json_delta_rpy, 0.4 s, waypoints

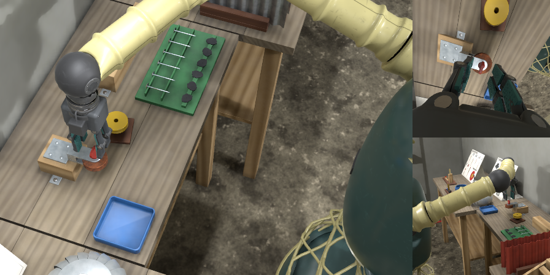R 745 234 133, 0 0 -100, -99 -13 0, 42. Camera 239 833 1277, 21 -52 -83, -91 -42 4

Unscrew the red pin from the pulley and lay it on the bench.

{"arm": {"position": {"x": -0.7, "y": 1.2, "z": -24.5}}}
